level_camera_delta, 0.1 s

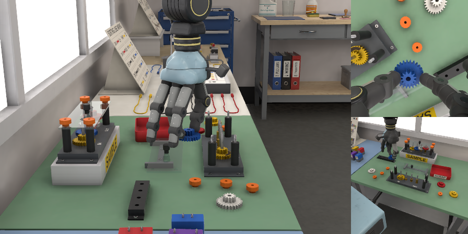R 25 328 1095, 0 100 0, -60 0 -80, 31, tips 0 -27 176, 30 95 176, 0 27 178, -30 95 176. Base. Camera 462, 0 27 96, 100 1 0

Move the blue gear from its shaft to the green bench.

R473527458499451500485t500509497i500500500m500486495r500500500 B500500500
